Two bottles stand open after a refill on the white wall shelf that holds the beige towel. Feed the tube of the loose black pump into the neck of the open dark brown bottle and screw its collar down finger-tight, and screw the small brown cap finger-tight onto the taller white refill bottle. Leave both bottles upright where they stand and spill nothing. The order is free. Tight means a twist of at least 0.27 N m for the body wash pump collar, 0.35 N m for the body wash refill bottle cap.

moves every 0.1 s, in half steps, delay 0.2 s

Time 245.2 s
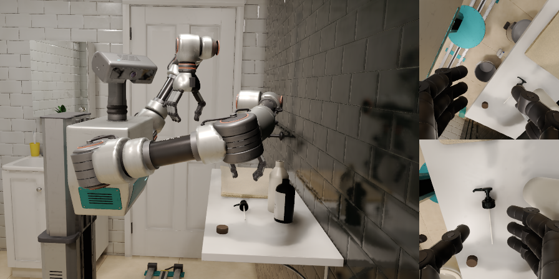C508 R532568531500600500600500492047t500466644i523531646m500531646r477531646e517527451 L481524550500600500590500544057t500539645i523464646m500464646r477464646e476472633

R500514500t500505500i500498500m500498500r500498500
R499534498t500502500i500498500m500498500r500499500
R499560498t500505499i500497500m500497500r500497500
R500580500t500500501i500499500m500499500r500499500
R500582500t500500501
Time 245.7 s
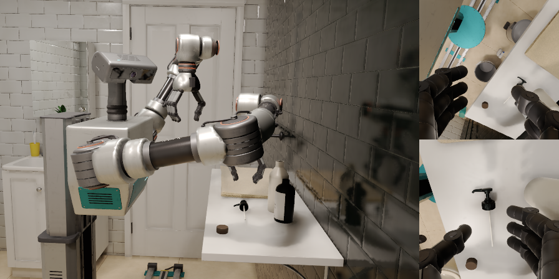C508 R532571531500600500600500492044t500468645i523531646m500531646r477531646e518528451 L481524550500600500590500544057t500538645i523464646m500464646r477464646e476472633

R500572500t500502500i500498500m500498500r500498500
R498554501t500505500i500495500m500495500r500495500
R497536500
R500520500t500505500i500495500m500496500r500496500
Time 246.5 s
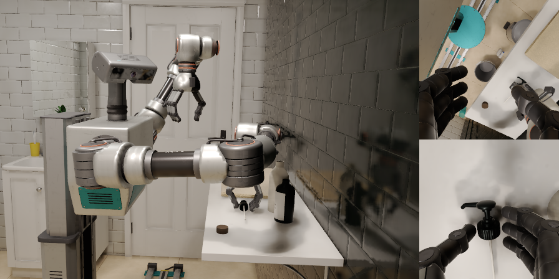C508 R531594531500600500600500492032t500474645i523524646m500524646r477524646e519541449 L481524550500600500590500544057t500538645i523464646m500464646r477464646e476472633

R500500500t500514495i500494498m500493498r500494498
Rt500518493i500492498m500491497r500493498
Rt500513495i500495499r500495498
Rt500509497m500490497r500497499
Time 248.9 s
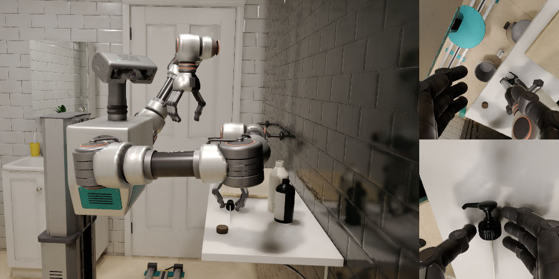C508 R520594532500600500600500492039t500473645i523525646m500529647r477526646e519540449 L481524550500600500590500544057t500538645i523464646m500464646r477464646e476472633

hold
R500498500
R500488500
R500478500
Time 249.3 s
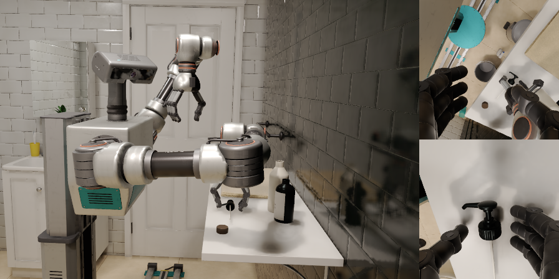C508 R520594532500600500600500492055t500463645i523536647m500536647r477535647e519540449 L481524550500600500590500544057t500538645i523464646m500464646r477464646e476472633

R500472500e497474503
R500472500e497476503
R500482500
hold
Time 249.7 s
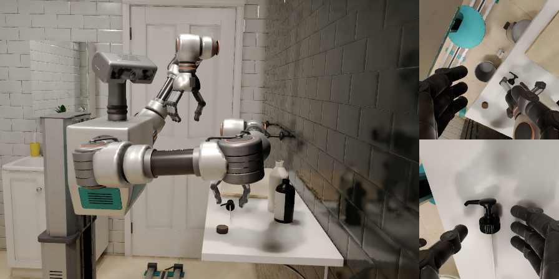C508 R520590532500600500600500492056t500463645i523536646m500536647r477536646e519537449 L481524550500600500590500544057t500538645i523464646m500464646r477464646e476472633

hold
hold
Rt500498500i500504501m500502500r500504501
Rt500488503i500516501m500511502r500516501
Rt500478503i500545496m500525502r500545496
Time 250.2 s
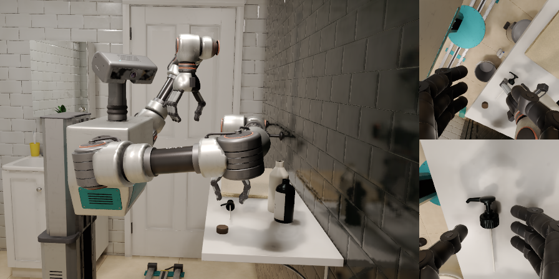C508 R520587532500600500600500492056t500463645i523536646m500536647r477536646e519536449 L481524550500600500590500544057t500538645i523464646m500464646r477464646e476473633

Rt500468501i500553489m500533500r500553489
Rt500471498i500544487m500528498r500544487
Ri500524488r500524488
Rt500488497i500513491m500507498r500513491
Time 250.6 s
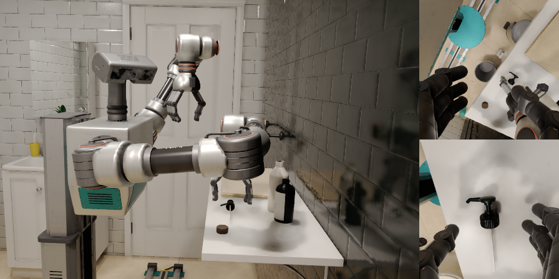C508 R520587532500600500600500492094t500445648i523573646m500557650r477573646e519536449 L481524550500600500590500544057t500538645i523464646m500464646r477464646e476473633

Rt500495498i500509493r500509493
hold
Rt500505500m500495500
Rt500510500m500489500
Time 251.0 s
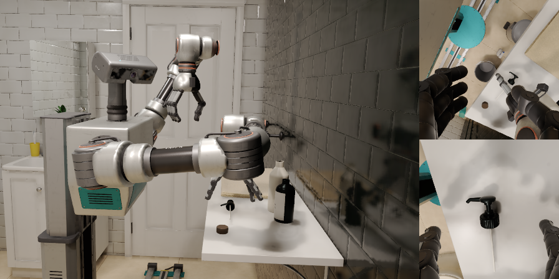C508 R520587532500600500600500492126t500425645i523600631m500574647r477600631e519536449 L481524550500600500590500544057t500538645i523464646m500464646r477464646e476473633

Rt500511500m500488500
Rt500510499m500489499
Rt500508499m500489499
Rt500506500m500489500
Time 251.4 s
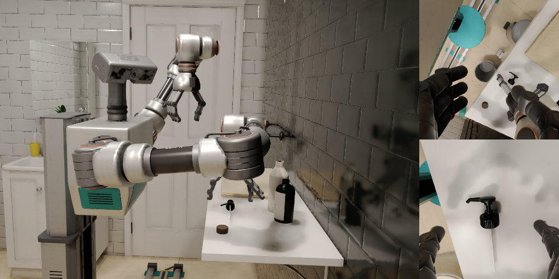C508 R520587532500600500600500492113t500433646i523602630m500564647r477602630e519536449 L481524550500600500590500544057t500538645i523464646m500464646r477464646e476473633

Rt500506500m500488500
Rt500506499m500487500
Rt500508499m500488500
Rt500508499m500488500
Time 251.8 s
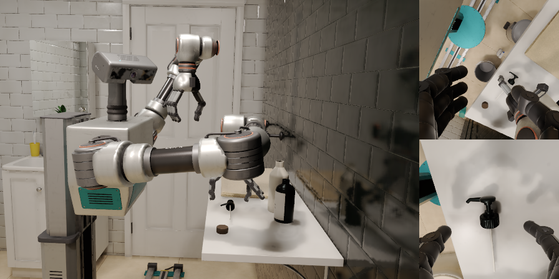C508 R520587532500600500600500492092t500441645i523602630m500551647r477602630e519536449 L481524550500600500590500544057t500538645i523464646m500464646r477464646e476473633

Rt500509500m500488500
Rt500509500m500489500
Rt500510500m500495500
Rt500510500m500496500
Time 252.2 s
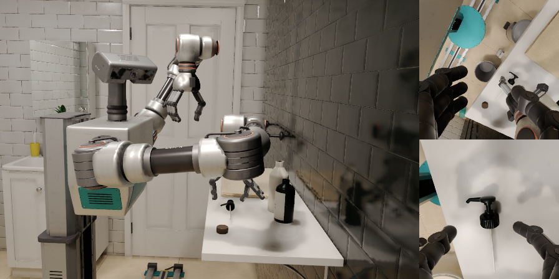C508 R520587532500600500600500492070t500449645i523602630m500537647r477602630e519536449 L481524550500600500590500544057t500538645i523464646m500464646r477464646e476473633

Rt500509500
Rt500512500
Rt500507499i500499500m500487497r500499500
Rt500501500i500500499m500499500r500500499
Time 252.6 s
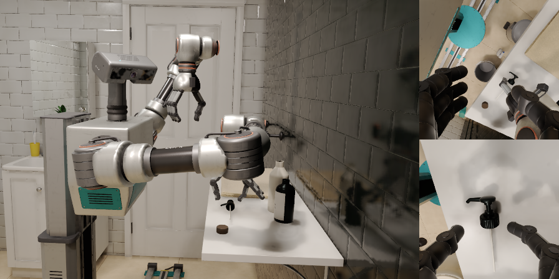C508 R520587532500600500600500492054t500459645i523602630m500531647r477602630e519536449 L481524550500600500590500544057t500538645i523464646m500464646r477464646e476473633

Rt500504500i500501499m500502500r500501499
hold
hold
R500502500t500502500
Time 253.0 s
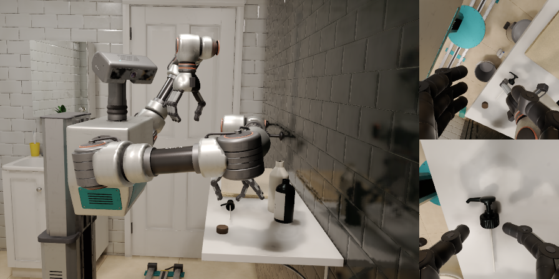C508 R520587532500600500600500492044t500465645i523602629m500527646r477602629e519536449 L481524550500600500590500544057t500538645i523464646m500464646r477464646e476473633

hold
R502502499
R502502499
R500502500
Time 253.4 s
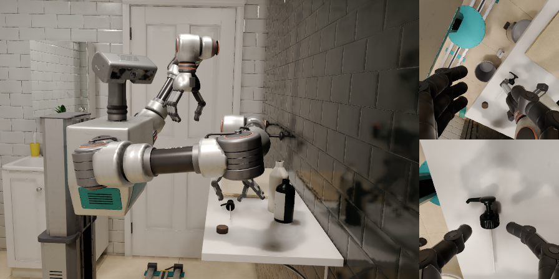C508 R520588532500600500600500492044t500468645i523603629m500530646r477603629e519536449 L481524550500600500590500544057t500538645i523464646m500464646r477464646e476473633

R500502500
R500504500
R500508500
R500514500
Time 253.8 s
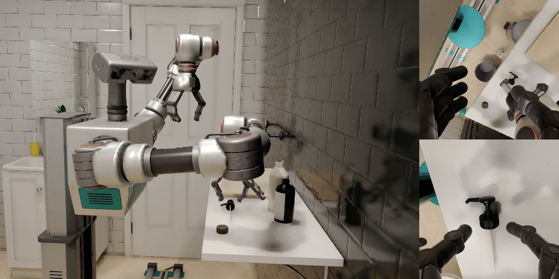C508 R520588532500600500600500492044t500468645i523603629m500530646r477603629e519536449 L481524550500600500590500544057t500538645i523464646m500464646r477464646e476473633

R502518499t500505500m500495500
R502522499t500511500m500490500
R500520500t500512500m500489500
R498512501t500512500m500489500
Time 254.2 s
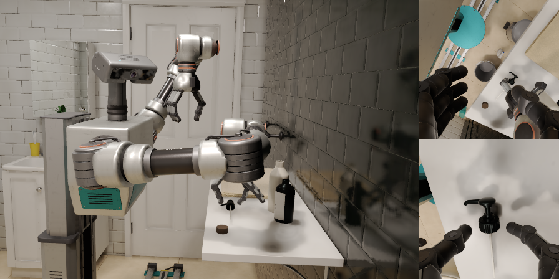C508 R520591532500600500600500492043t500469645i523603629m500530646r477603629e519538449 L481524550500600500590500544057t500538645i523464646m500464646r477464646e476473633

R501506502t500503500m500499500
Rt500511496i500497503m500482493r500497503
Rt500522489i500494505m500465481r500494505
Rt500531483i500494505m500455471r500494505
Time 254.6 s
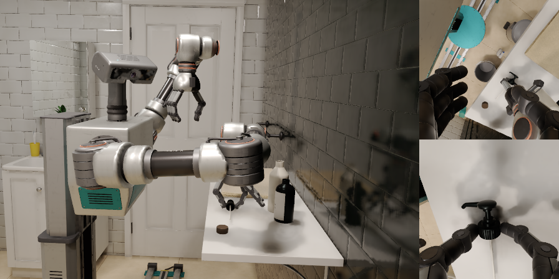C508 R520594532500600500600500492025t500478645i523603629m500521647r477603629e519540449 L481524550500600500590500544057t500538645i523464646m500464646r477464646e476473633

R500502500i500494505m500457473r500494505
Ri500494505m500456473r500494505
Rt500529485i500494505r500494505
Ri500493505r500493505
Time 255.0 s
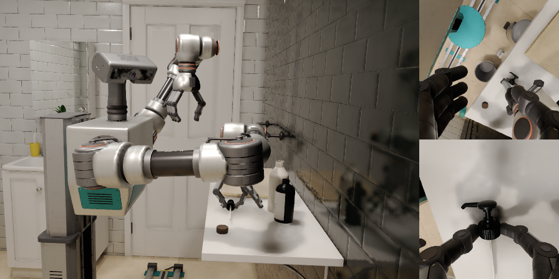C508 R520594532500600500600500492021t500480644i523597634m500520645r477597634e519540449 L481524550500600500590500544057t500538645i523464646m500464646r477464646e476473633

hold
R500494500 L500500500500492500500
R500482500i500497502r500497502 L500500500500478500500
R499462498503502497500 L500500500500458500500e501500502
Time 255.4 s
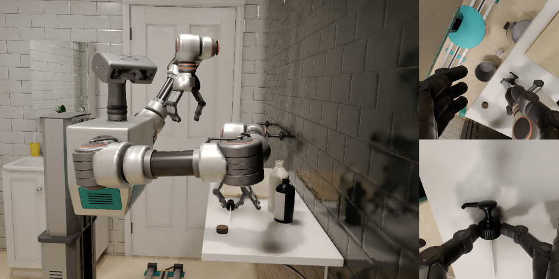C508 R520594532500600500600500492021t500481644i523590639m500520645r477590639e519540449 L481524550500600500590500544057t500538645i523464646m500464646r477464646e476473633

R496440495509506495500 L500500500500432500500e511506501
R494428490519508491500 L500500500500416500500
R491424487528510489500 L500500500500410500500
R487424485532510488500 L499500498502416499500
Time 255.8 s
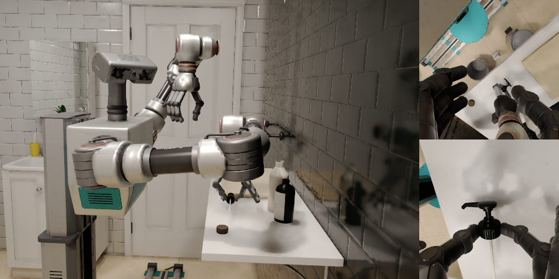C508 R520584531503600505599498489021t500481644i523587641m500520645r477587641e517534444 L481524550500600500565500576057t500538645i523464646m500464646r477464646e474472633

R487424485532512485500 L497498497500432500500
R487424485532512485500 L499498498500456500500
R488426486533512487500 L501500502499480498500
R488426487533512487500 L501502501499494499500
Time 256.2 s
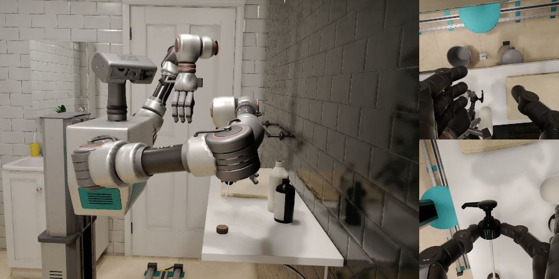C508 R518569529514596525598491481021t500481644i523587641m500520645r477587641e512531433 L481524550500600500518500598057t500538645i523464646m500464646r477464646e467468632

R488426486533512487500e464488444 L501500502500498500500
R490428485533512487500e462490448
R490430485533512487500e462496448
R502438485532512485500
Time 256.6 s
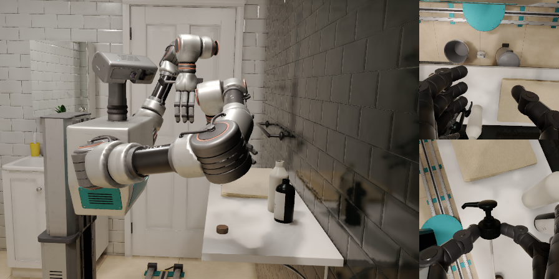C508 R515552526527584546594487469021t500481644i523587641m500520645r477587641e505529421 L481524550500600500508500600057t500538645i523464646m500464646r477464646e466467632

R524454484532510485500
R545472482533510487500
R564486479535512485500
R572492476535512485500
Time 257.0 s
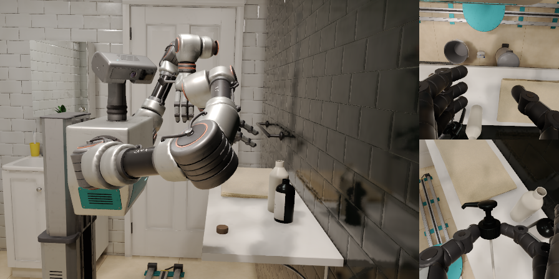C508 R516538523541567562589485457021t500481644i523587641m500520645r477587641e497530410 L481524550500600500508500600057t500538645i523464646m500464646r477464646e466468632

R574494478534512484500
R572494479534514484500
R573494481534514484500
R575496479535512485500e476544479
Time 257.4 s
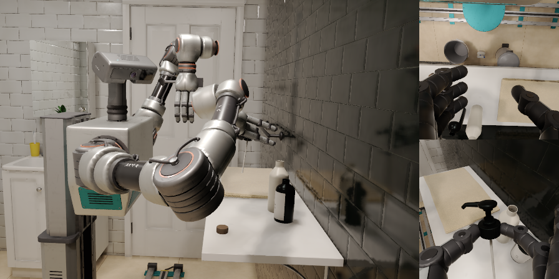C508 R531535519553544572584488446021t500481644i523587641m500520645r477587641e491542401 L481524550500600500508500600057t500538645i523464646m500464646r477464646e466468632

R575496479535512485500
R571496480532512485500
R565496483528512486500
R550496488523510490500
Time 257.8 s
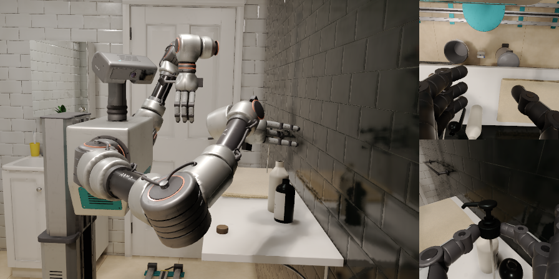C508 R548533514563519575577494436021t500481644i523587641m500520645r477587641e486552397 L481524550500600500508500600057t500538645i523464646m500464646r477464646e466468632

R530498492516506494500
R514500495507504496500
hold
hold
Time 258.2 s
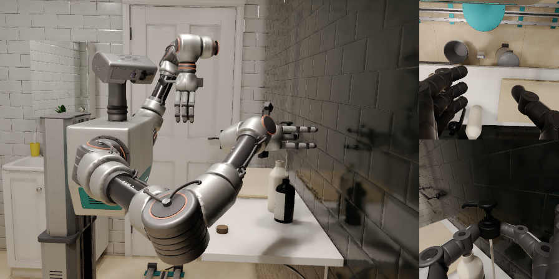C508 R559532511569501572572500431021t500481644i523587641m500520645r477587641e486560398 L481524550500600500508500600057t500538645i523464646m500464646r477464646e466468632

hold
hold
R500508500498500501500
R498518501497500503500
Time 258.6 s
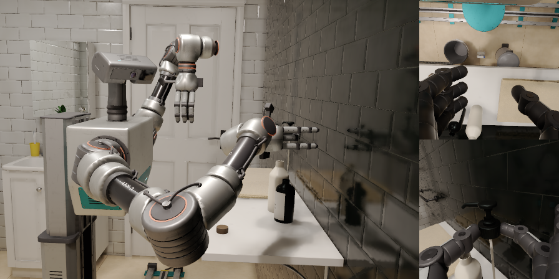C508 R559532511569500572572500431021t500481644i523587641m500520645r477587641e486560398 L481524550500600500508500600057t500538645i523464646m500464646r477464646e466468632

R498534501495500504500
R498548501494500505500
R497560500
R499570498
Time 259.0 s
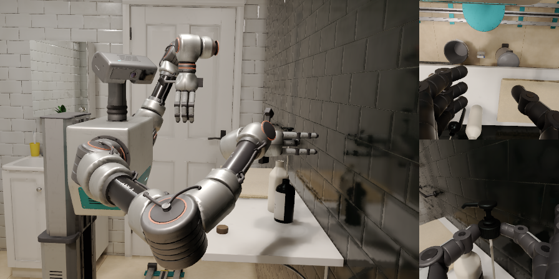C508 R559537511569504572572500431021t500481644i523587641m500520645r477587641e486561398 L481524550500600500508500600057t500538645i523464646m500464646r477464646e466468632

R500574500
R500574500
R500564500
R500552500
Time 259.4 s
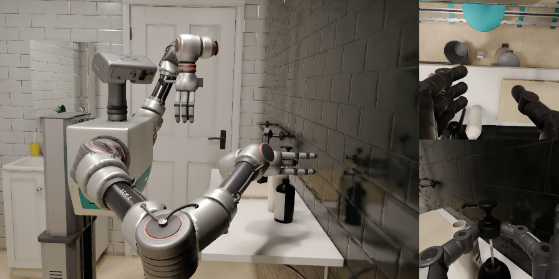C508 R559553511569505572572500431021t500481644i523587641m500519645r477587641e483568397 L481524550500600500508500600057t500538645i523464646m500464646r477464646e466468632

R498534501e493510498
R498518501e496502498
R500508500
hold
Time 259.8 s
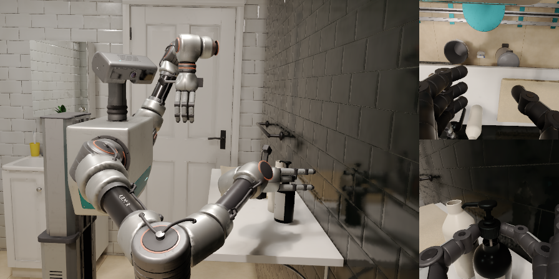C508 R559562511569505572572500431021t500481644i523587641m500519645r477587641e480574396 L481524550500600500508500600057t500538645i523464646m500464646r477464646e466468632

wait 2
R500502500
R499504498
R499508498
R499512498
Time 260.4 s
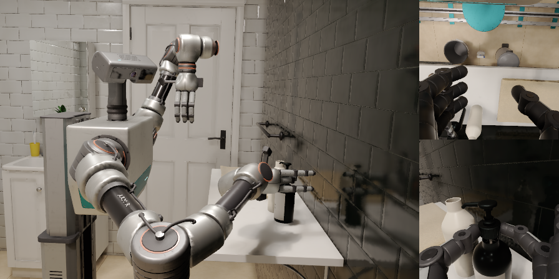C508 R559563511569505572572500431021t500481644i523587641m500519645r477587641e480574396 L481524550500600500508500600057t500538645i523464646m500464646r477464646e466467632

R499512498
R500508500
R500506500
hold
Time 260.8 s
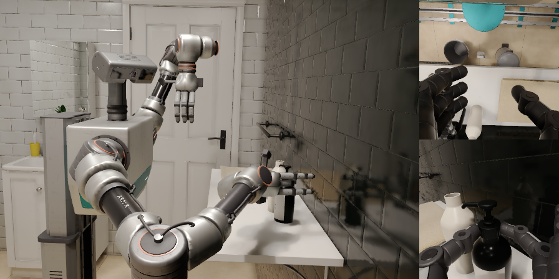C508 R559566511569505572572500431021t500481644i523587641m500519645r477587641e479575396 L481524550500600500508500600057t500538645i523464646m500464646r477464646e466467632

R500500500
hold
hold
hold
R500504500
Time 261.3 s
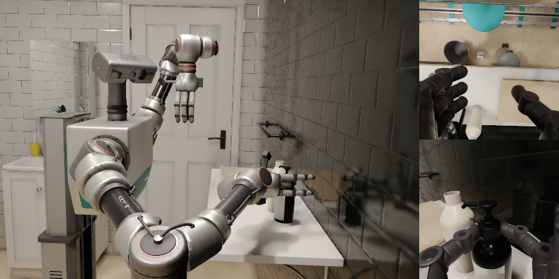C508 R559566511569505572572500431021t500481644i523587641m500519645r477587641e479575396 L481524550500600500508500600057t500538645i523464646m500464646r477464646e466467632

R500508500
R500508500
R500504500t500522490m500464481
Rt500508498m500487496
Rt500499500m500500501 L500500500
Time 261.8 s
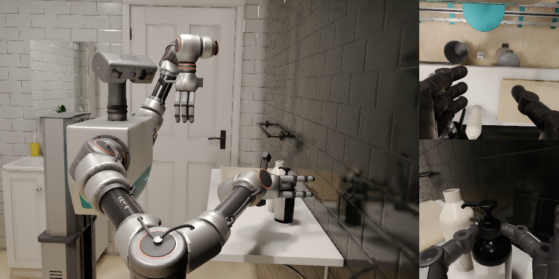C508 R559567511569505572572500431021t500481644i523587641m500519645r477587641e479576396 L481524550500600500508500600057t500538645i523464646m500464646r477464646e466467632

Rt500499500m500501500
Rt500498499m500501499
Rt500498500m500501499
Rt500494500i500503498m500505500r500503498
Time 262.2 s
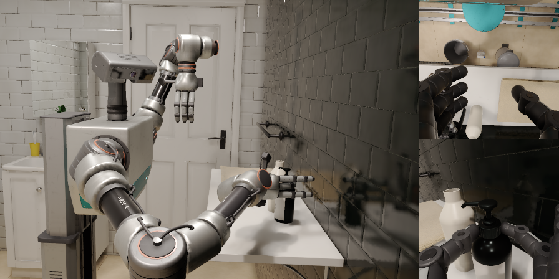C508 R559567511569505572572500431025t500479644i523587641m500522647r477587641e479576396 L481524550500600500508500600057t500538645i523464646m500464646r477464646e466467632

Rt500487500i500508494m500511500r500508494
R500500500t500489501i500508494m500510501r500508494
Ri500509494r500509494
Rt500496501i500509492r500509492
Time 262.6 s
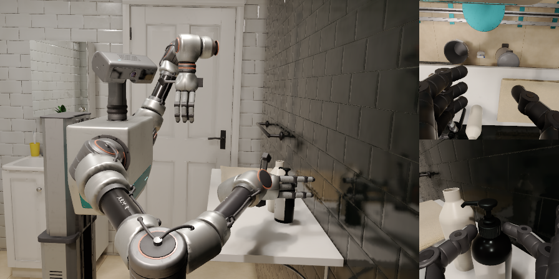C508 R559568511569505572572500431034t500474644i523589640m500526646r477589640e479576396 L481524550500600500508500600057t500538645i523464646m500464646r477464646e466467632

Ri500508494r500508494
hold
hold
Ri500501499r500501499
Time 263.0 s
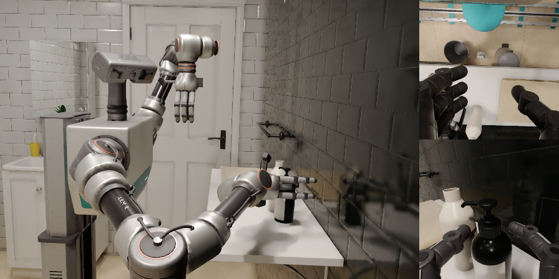C508 R559568511569505572572500431049t500466645i523599632m500533647r477599632e479576396 L481524550500600500508500600057t500538645i523464646m500464646r477464646e466467632

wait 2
Rt500497501i500499501m500502501r500499501
Rt500487503i500492506m500512502r500492506
Rt500476504i500482513m500524503r500482513
Rt500467501i500476515m500535500r500476515
Rt500469498i500478512m500527498r500478512
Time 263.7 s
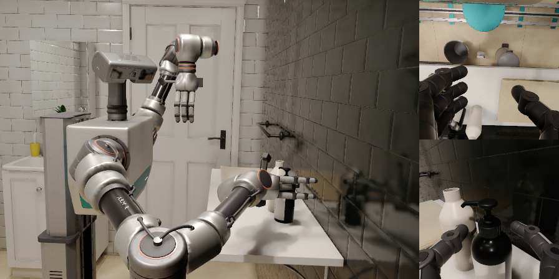C508 R559568511569505572572500431060t500461647i523599632m500539648r477599632e479576396 L481524550500600500508500600057t500538645i523464646m500464646r477464646e466467632

Rm500519497
Rt500487497m500509498
Rt500494498
hold
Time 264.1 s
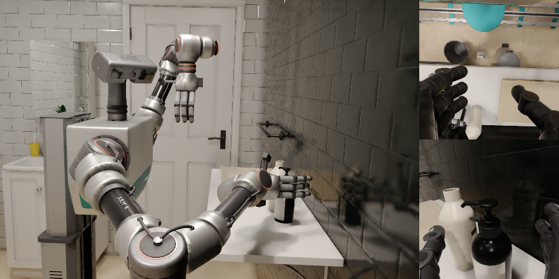C508 R559568511569505572572500431124t500429647i523575646m500571648r477575646e479576396 L481524550500600500508500600057t500538645i523464646m500464646r477464646e466467632

R500504500498500501500t500504499i500494500m500495500r500494500
R502514499495500504500t500510499i500488500m500489500r500488500
R504528499491500508500t500510499i500488500m500489499r500488500 L507504496
R506546500486500515500t500509499i500489500m500490499r500489500 L522508489
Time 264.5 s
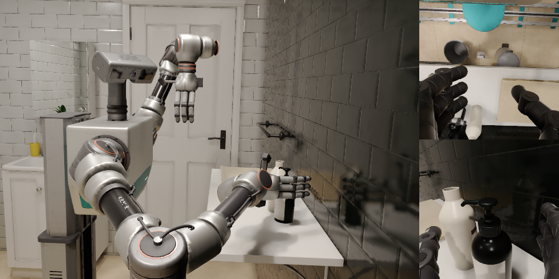C508 R559568511569506572572500431125t500428646i523571647m500571647r477571647e479576396 L481524550500600500508500600057t500538645i523464646m500464646r477464646e466467632

R507554499486500515500t500507500i500490500m500490500r500490500 L543516476
R506548498489500512500t500506500i500495500m500495500r500495500 L568526462
R503536497491500508500t500506500i500493500m500492500r500493500 L584532453
R502524499t500507500i500489500m500489500r500489500 L588534452
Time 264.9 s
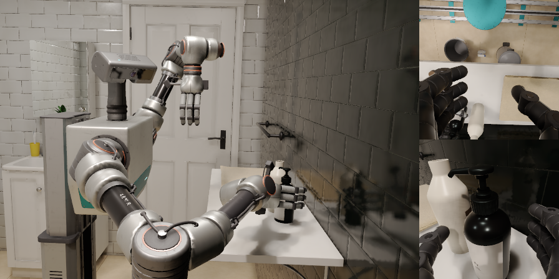C508 R560578511568519571572500431101t500439645i523557647m500557647r477557647e480574396 L488526546500600500508500600057t500538645i523464646m500464646r477464646e469468629

R500512500t500508500i500488500m500489500r500488500 L591534452
R500504500t500508499i500488500m500488500r500488500 L591534452
Rt500508500i500488500m500488500r500488500 L590534450
R500500500t500508500i500488500m500488500r500488500 L590534450
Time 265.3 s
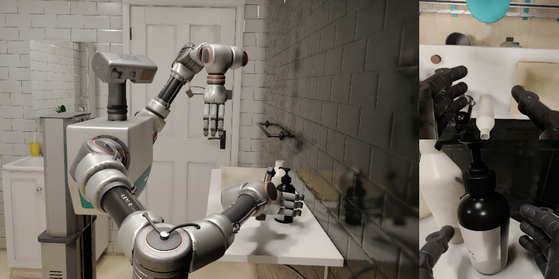C508 R560583510568523570572500431083t500446646i523546647m500547647r477546647e480574397 L507534535499600500508500600057t500538645i523464646m500464646r477464646e482471617

Rt500508500i500488500m500488500r500488500 L590536450
R500496500t500510500i500488500m500488500r500488500 L591536449
R497492497t500510500i500490500m500489500r500490500 L592532451
R492492491t500510500i500495500m500495500r500495500 L592528451
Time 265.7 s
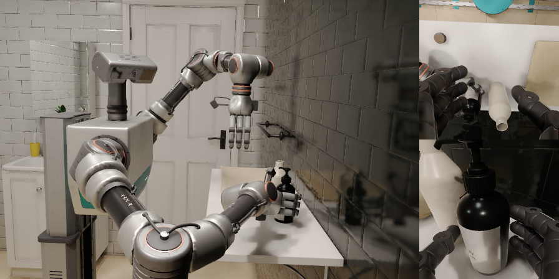C508 R560583510568523570572500431062t500454645i523533647m500533647r477533647e480574397 L527541525499600500508500600057t500538645i523464646m500464646r477464646e493478603

R485494483t500505499i500497499m500497499r500497499 L591524449
R481496479t500519496i500491497m500491497r500491497 L588520449
R485500483t500532492i500484495m500484495r500484495 L574516456
R492506491t500536490i500482495m500482495r500482495 L551510471e521552452
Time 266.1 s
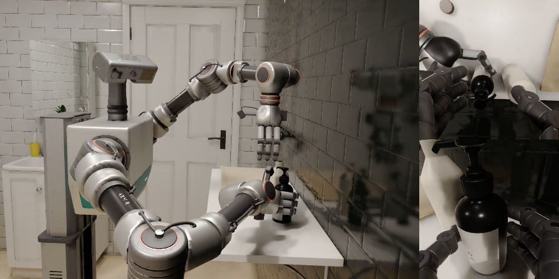C508 R557582507568523570572500430053t500458645i523528647m500529647r477528647e477572394 L549548512499600500508500600057t500538645i523464646m500464646r477464646e505492583

R496508498t500536489i500480494m500480494r500480494 L531504484e513534472
hold
Rt500535490 L503500500
Rm500479494
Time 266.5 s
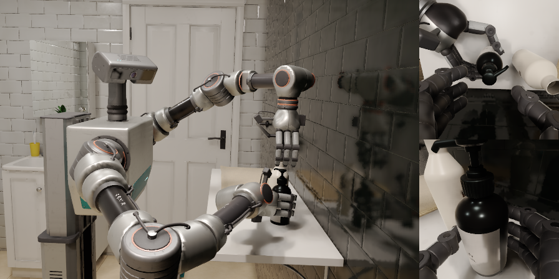C508 R556582506568523570572500431051t500460645i523528646m500529646r477528647e476572393 L557549508499600500508500600057t500538645i523464646m500464646r477464646e508500575

hold
hold
hold
L498512501
